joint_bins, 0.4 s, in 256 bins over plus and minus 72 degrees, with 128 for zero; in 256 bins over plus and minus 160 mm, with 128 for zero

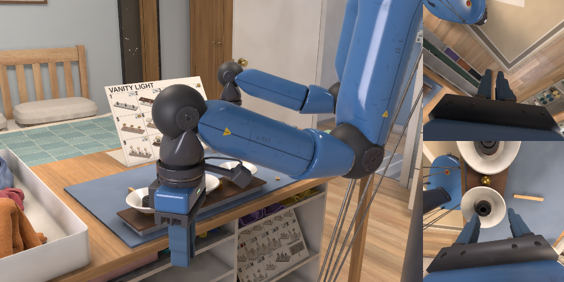R joints -6 -1 109 1 -107 114, 420 -178 930, 0 1 -100, 95 -31 0, 62. L joints 35 2 112 0 -114 -35, 369 421 967, 0 0 -100, 0 100 0, 14. Torso joints 788. Base. Camera 199 927 1319, 23 -92 -31, -97 -24 0

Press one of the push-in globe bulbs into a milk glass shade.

154 139 113 127 132 61 168 128 128 128 128 128 128 39 128 128 128 128
